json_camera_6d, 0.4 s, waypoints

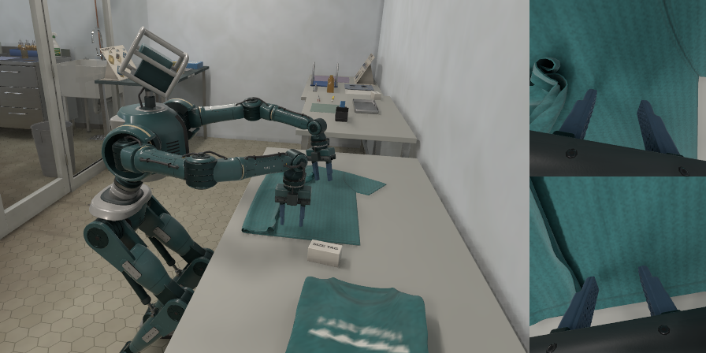R 87 145 1360, -3 93 37, 99 8 -13, 50. L 238 4 1704, 15 96 22, 75 4 -66, 50. Base. Camera 1468, 3 -93 -37
{"right": {"position": [0.087, 0.145, 1.360], "rotation": [0.147, -0.363, 0.920, 0.989, 0.078, -0.127], "gripper": 0.050}, "left": {"position": [0.238, 0.004, 1.704], "rotation": [0.647, -0.265, 0.715, 0.748, 0.039, -0.663], "gripper": 0.050}, "base": [0.000, 0.000, 0.000]}

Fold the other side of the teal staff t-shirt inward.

{"right": {"position": [0.106, 0.102, 1.340], "rotation": [0.147, -0.362, 0.920, 0.989, 0.076, -0.128], "gripper": 0.050}, "left": {"position": [0.235, -0.041, 1.686], "rotation": [0.648, -0.263, 0.715, 0.744, 0.016, -0.668], "gripper": 0.050}, "base": [0.002, 0.000, 0.000]}
